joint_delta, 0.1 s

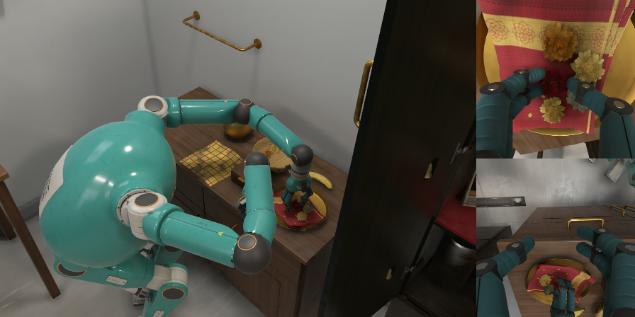R joints 127 73 -73 128 103 -90 -45, 423 -139 137, 0 0 -100, -63 78 0, 52, tips 0 -35 145, 12 34 146, -12 34 147. L joints 117 35 -72 74 -96 90 80, 595 1 29, 0 0 -100, 96 27 0, 26, tips 0 23 146, 12 -21 147, -12 -21 147. Torso joints 220. Base. Camera 270 -1040 1213, 8 74 -67, 99 -12 -1

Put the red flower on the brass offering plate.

R500500500500500500500501t500500500i500500500m500501499 L500500500500500500500501t500501500i500499500m500499500 B500500500
